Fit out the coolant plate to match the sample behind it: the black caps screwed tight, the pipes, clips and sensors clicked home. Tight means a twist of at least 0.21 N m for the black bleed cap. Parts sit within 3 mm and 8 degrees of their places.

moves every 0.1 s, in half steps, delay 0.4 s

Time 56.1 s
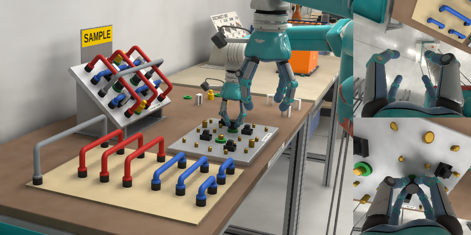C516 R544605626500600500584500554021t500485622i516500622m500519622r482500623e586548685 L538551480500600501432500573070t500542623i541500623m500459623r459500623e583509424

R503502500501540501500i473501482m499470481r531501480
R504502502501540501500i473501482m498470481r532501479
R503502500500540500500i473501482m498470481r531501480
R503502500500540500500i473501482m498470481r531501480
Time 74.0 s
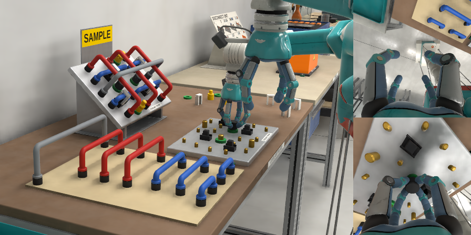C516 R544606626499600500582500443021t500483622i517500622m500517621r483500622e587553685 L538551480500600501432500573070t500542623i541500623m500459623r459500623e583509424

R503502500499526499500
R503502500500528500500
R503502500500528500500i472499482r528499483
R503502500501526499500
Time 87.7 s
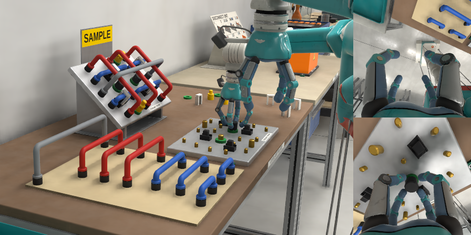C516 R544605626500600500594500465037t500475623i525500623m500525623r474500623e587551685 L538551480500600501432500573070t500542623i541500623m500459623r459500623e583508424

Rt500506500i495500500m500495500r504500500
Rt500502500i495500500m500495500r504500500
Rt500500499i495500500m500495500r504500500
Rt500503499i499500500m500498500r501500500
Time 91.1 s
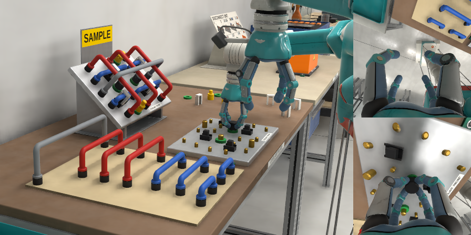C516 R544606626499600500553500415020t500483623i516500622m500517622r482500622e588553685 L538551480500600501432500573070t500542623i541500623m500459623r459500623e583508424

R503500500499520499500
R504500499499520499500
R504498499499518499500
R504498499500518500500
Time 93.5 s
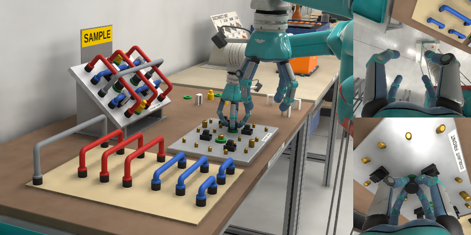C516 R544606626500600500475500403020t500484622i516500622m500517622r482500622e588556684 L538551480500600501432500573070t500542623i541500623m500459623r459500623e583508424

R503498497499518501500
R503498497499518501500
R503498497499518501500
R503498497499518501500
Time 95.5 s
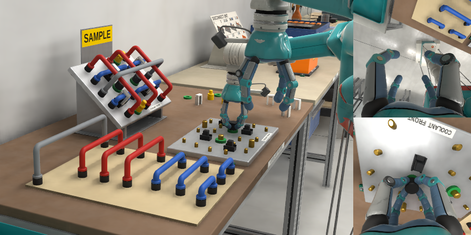C516 R545607626500600500418500443020t500484622i516500622m500517622r482500622e588559683 L538551480500600501432500573070t500542623i541500623m500459623r459500623e583508424

R501498499500498500500
hold
hold
hold
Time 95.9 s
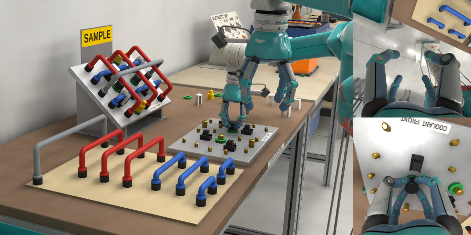C516 R545607626500600500414500449020t500484622i516500622m500517622r482500622e588559683 L538551480500600501432500573070t500542623i541500623m500459623r459500623e583508424

hold
R503498500499502501500
R503498500499504501500
R501498499500506500500
R501498499500508500500
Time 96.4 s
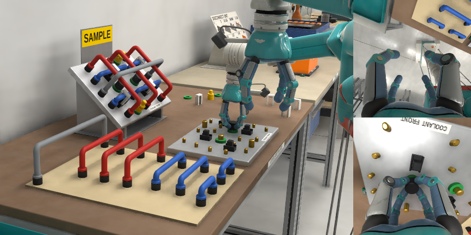C516 R545607626500600501415500448019t500484622i516500622m500517622r482500622e588559683 L538551480500600501432500573070t500542623i541500623m500459623r459500623e583508424

R501498499500508500500
R501498499500508503500
R501498499500508503500
R501498499499506501500
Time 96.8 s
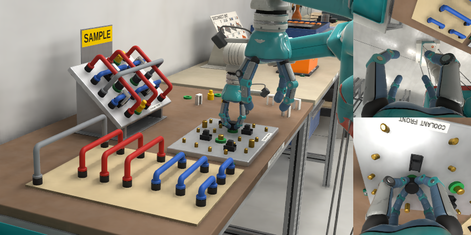C516 R545607626500600500412501452020t500484622i516500622m500517622r482500622e588559683 L538551480500600501432500573070t500542623i541500623m500459623r459500623e583508424

R501498499500504500500
hold
R501498499499504501500
R501498499499504501500
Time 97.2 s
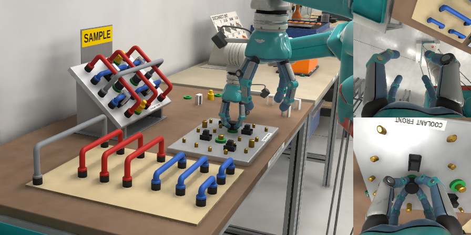C516 R545607626500600501410500456020t500484622i516500622m500517622r482500622e588559683 L538551480500600501432500573070t500542623i541500623m500459623r459500623e583508424

hold
R501498499500504500500
hold
Rt500520489m499470479
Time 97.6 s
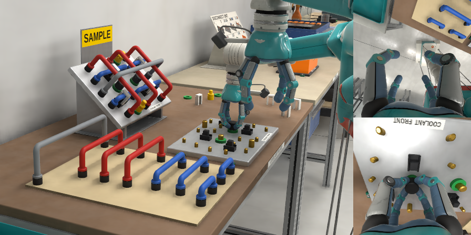C516 R545607626500600500409500458020t500484622i516500622m500517622r482500622e588559683 L538551480500600501432500573070t500542623i541500623m500459623r459500623e583508424

R501498499499504501500
hold
hold
R501498499501502501500
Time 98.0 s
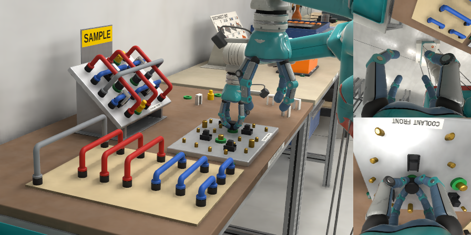C516 R544607626500600501409501459020t500484622i516500622m500517622r482500622e588559683 L538551480500600501432500573070t500542623i541500623m500459623r459500623e583508424

hold
hold
R501496499499504501500
R501496499499506501500
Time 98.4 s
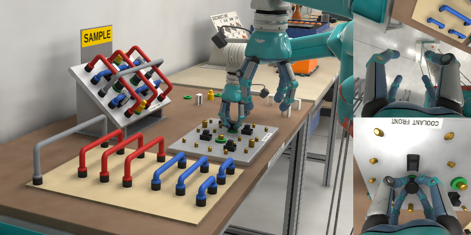C516 R544607626500600501408501461020t500484622i516500622m500517622r482500622e588559683 L538551480500600501432500573070t500542623i541500623m500459623r459500623e583508424

hold
hold
hold
hold
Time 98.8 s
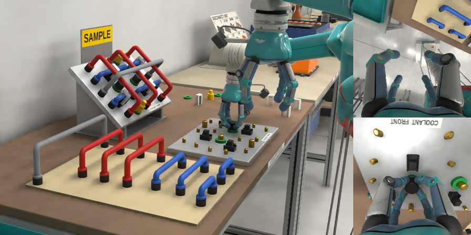C516 R544607626500600501407500463020t500484622i516500622m500517622r482500622e588559683 L538551480500600501432500573070t500542623i541500623m500459623r459500623e583508424

hold
R501498499499504501500
R501498499499508501500
R501498499500508500500
R501498499500508500500
R501498499499510501500
R501498499500510503500
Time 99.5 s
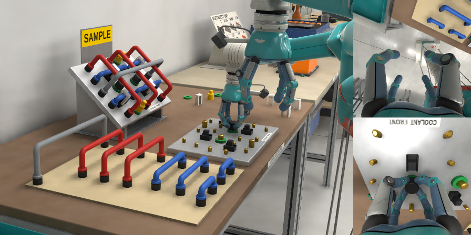C516 R544607626500600500406500465020t500484622i516500622m500517622r482500622e588560683 L538551480500600501432500573070t500542623i541500623m500459623r459500623e583508424

R501498499500510503500
R501498499500510500500
R501498499500508500500
hold
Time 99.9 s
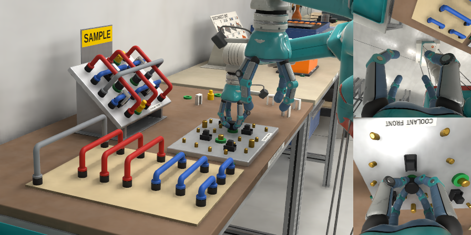C516 R544607626500600501405500470020t500484622i516500622m500517622r482500622e588560683 L538551480500600501432500573070t500542623i541500623m500459623r459500623e583508424

hold
R501498499499502501500t500515492i479500487m499476485r521500488
Rt500505498i492500497m500491496r508500497
Rt500499500i501500500m500501500r499500500
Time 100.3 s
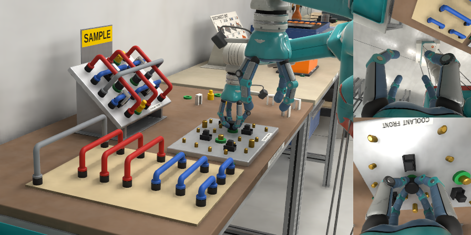C516 R544607626500600501403501474020t500484622i516500622m500517622r482500622e588560683 L538551480500600501432500573070t500542623i541500623m500459623r459500623e583508424

Rt500498500i502500500m500502500r498500500
Rt500497500i503500500m500503500r497500500
Rt500496500i504500500m500503500r497500500
Rt500493500i508500500m500507500r493500500
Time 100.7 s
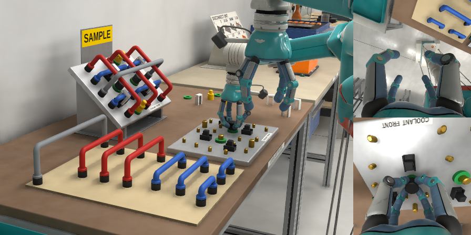C516 R544606626500600501403500474021t500483623i516500622m500517622r481500622e588560683 L538551480500600501432500573070t500542623i541500623m500459623r459500623e583508424

Rr493500500
Ri506500501r496500501
Ri503500501r499500501
hold
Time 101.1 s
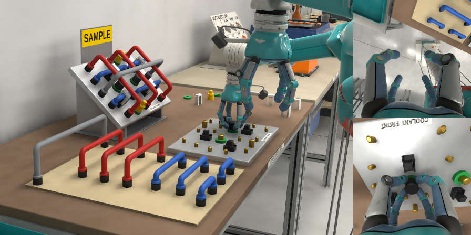C516 R545607626500600500403500475029t500479623i520500622m500521623r478500622e588560683 L538551480500600501432500573070t500542623i541500623m500459623r459500623e583508424

hold
R501480501
R501464501
R501452501
R502448506500498500500
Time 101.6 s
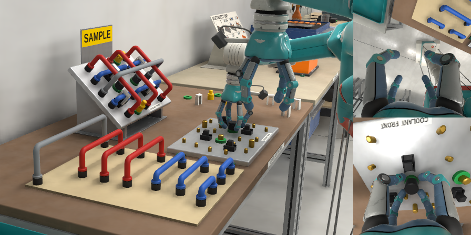C516 R544607626500600500403500475039t500474623i526500623m500526623r473500623e588560683 L538551480500600501432500573070t500542623i541500623m500459623r459500623e583508424

R504452520500490500500
R506460537500480500500
R509476553500470500500
R513490563500466500500
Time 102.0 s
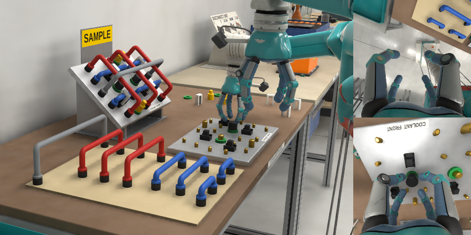C516 R545598626500600500403500475039t500474623i526500623m500526623r473500623e587556684 L538551480500600501432500573070t500542623i541500623m500459623r459500623e583508424

R514496570500464500500
R514496573500464500500
R514496576500464500500
R516494579500464500500t500499500i501500500m500501500
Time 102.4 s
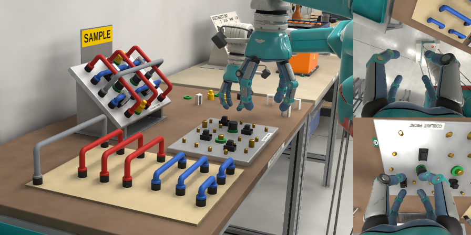C516 R546593635500600500409500459039t500474623i526500623m500526623r473500623e592551688 L538551480500600501432500573070t500542623i541500623m500459623r459500623e583508424

R517494583500464500500
R517494586500464500500r499500500
R516496587500464500500
R514496589503464500500t500499500i501500500
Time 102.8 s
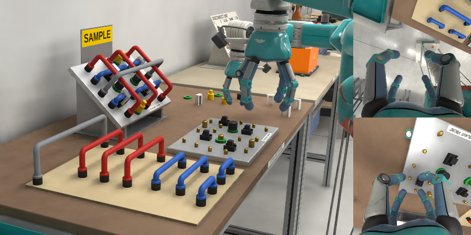C516 R549593653500600500425500434039t500473623i526500623m500526623r473500623e608543696 L538551480500600501432500573070t500542623i541500623m500459623r459500623e583508424

R514496592503464500500
R514498592500464500500m500501500
R515498593500464500500
R518496593500464500500i501500500r499500500
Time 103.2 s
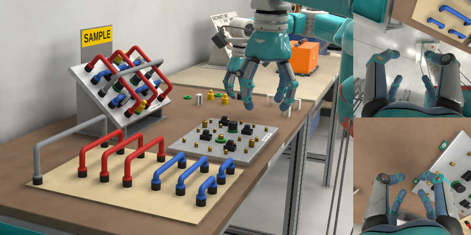C516 R553593672500600500445500417041t500473623i527500623m500527623r472500623e620533699 L538551480500600501432500573070t500542623i541500623m500459623r459500623e583508424

R518494593500464500500
R515494593500464500500
R516496590500464500500
R517498589500464500500
